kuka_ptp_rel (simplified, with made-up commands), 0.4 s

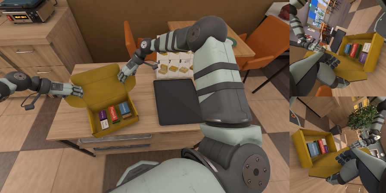R joints 123 18 9 76 -39 -46 -93, 567 -136 950, 25 14 -96, -30 95 6, 51, tips 11 7 104, 18 70 106, 3 70 105, -10 70 102. L joints 122 22 16 76 -28 -49 -101, 569 141 948, 25 -14 -96, 31 95 -6, 50, tips 11 -7 104, 18 -69 105, 3 -70 105, -10 -70 102. Torso joints 707. Base. Head -25 55. Camera 122 -30 1429, 52 -24 -82, -42 -91 0

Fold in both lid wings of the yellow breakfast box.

R: PTP_REL {A1 4.89, A2 0.15, A3 -0.20, A4 10.35, A5 5.41, A6 12.22, A7 8.08}
R: GRIP(42.1)
R: SET_thumb({thumb_x 0.5, thumb_y 6.5, thumb_z 0.3})
R: SET_index({index_x 0.0, index_y -4.7, index_z 0.0})
R: SET_middle({middle_x 0.0, middle_y -2.1, middle_z 0.0})
R: SET_ring({ring_x -0.4, ring_y -2.3, ring_z -0.1})
L: PTP_REL {A1 4.67, A2 1.11, A3 0.14, A4 10.22, A5 5.07, A6 12.48, A7 8.87}
L: GRIP(36.0)
L: SET_thumb({thumb_x 0.2, thumb_y -1.2, thumb_z 0.2})
L: SET_ring({ring_x -0.5, ring_y -0.4, ring_z 0.9})
